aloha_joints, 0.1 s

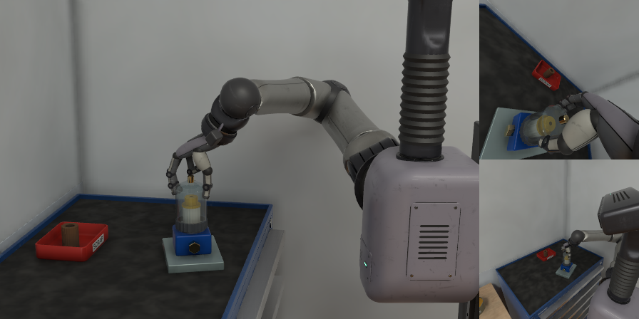R joints 151 75 53 134 -100 -94 83, 401 -238 131, -1 0 -100, 86 -51 -1, 49, tips 13 9 105, 20 70 105, 5 71 105, -9 36 47. Torso joints 772. Base. Camera 331 1065 532, -1 -97 -25, -100 1 0
[2.642, 1.309, 0.931, 2.342, -1.749, -1.637, 1.444, 0.61, 0.013, 0.009, 0.105, 0.020, 0.070, 0.105, 0.005, 0.071, 0.105, -0.009, 0.036, 0.047, 0.772, 0.000, 0.000, 0.000]

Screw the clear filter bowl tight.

[2.578, 1.004, 0.897, 2.198, -1.576, -1.864, 2.147, 0.43, 0.014, 0.032, 0.101, 0.019, 0.057, 0.104, 0.005, 0.058, 0.103, -0.008, 0.036, 0.047, 0.772, 0.000, 0.000, 0.000]
